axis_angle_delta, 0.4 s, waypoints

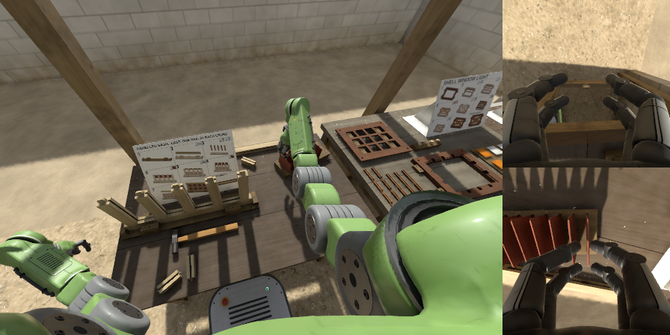R 635 -334 883, 0 0 -100, -28 96 0, 12, tips 18 -14 146, 18 14 147, -18 14 147, -18 -14 147. L 402 606 756, 9 12 -99, 100 0 9, 50, tips 18 33 147, 18 -33 146, -18 -33 146, -18 33 147. Base. Head -14 53. Camera 106 -17 1539, 59 -15 -80, -24 -97 0

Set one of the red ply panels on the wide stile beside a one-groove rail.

right position: -0.5 0.3 -4.5; rotation: 0.08 0.42 -0.90 0.5; gripper: 1.2; thumb: 0.0 0.0 0.0; index: 0.0 0.0 0.0; middle: 0.0 0.0 0.0; ring: 0.0 0.0 0.0
left position: 0.0 0.0 0.0; rotation: 0.60 -0.80 0.04 0.1; thumb: 0.0 0.0 0.0; index: 0.0 0.0 0.0; middle: 0.0 0.0 0.0; ring: 0.0 0.0 0.0
base: 0.0 0.0 0.0
